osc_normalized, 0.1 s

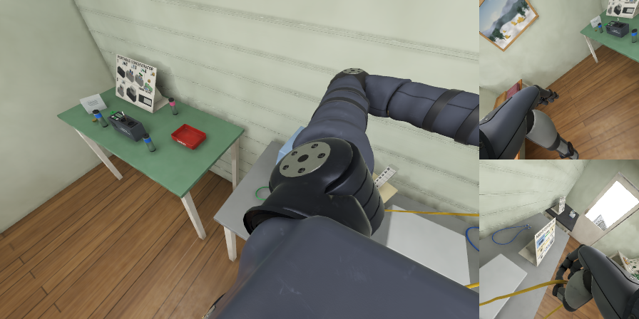R -300 -451 501, -13 -7 -99, -99 -9 14, 0, tips 17 41 107, 19 50 108, 7 45 63, -11 43 56, -22 42 51. L 430 218 576, 0 0 -100, -100 0 0, 96, tips 15 12 123, 21 -106 124, 4 -106 125, -13 -107 122, -28 -104 102. Base. Head -58 50. Camera 91 -66 844, 34 -54 -77, -85 -53 0

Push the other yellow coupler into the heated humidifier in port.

[0.003, -0.008, 0.016, 0.000, 0.000, 0.000, 1.00, 0.000, 0.000, 0.000, 0.000, 0.000, 0.000, 0.000, 0.000, 0.000, 0.000, 0.000, 0.000, 0.000, 0.000, 0.000, 0.000, 0.000, 0.000, 0.000, 0.000, 0.000, -1.00, 0.000, 0.000, 0.000, 0.000, 0.000, 0.000, 0.000, 0.000, 0.000, 0.000, 0.000, 0.000, 0.000, 0.000, 0.000, 0.000, 0.000, 0.000, 0.000, 0.000]
